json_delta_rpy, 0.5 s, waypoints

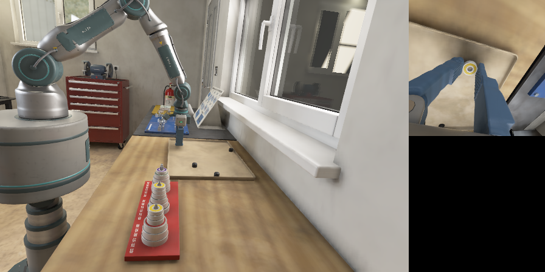R 564 -54 829, 6 14 -99, 39 91 16, 28. Base. Camera 116 -991 1156, 51 81 -27, 86 -51 9

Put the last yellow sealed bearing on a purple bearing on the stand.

{"arm": {"position": {"x": -42.6, "y": -69.3, "z": 55.1}, "rotation": {"roll": 0.0, "pitch": 0.1, "yaw": 0.0}, "grip": 0.00}, "base": {"forward": 0.0, "left": -0.2, "turn_left": 0.0}}
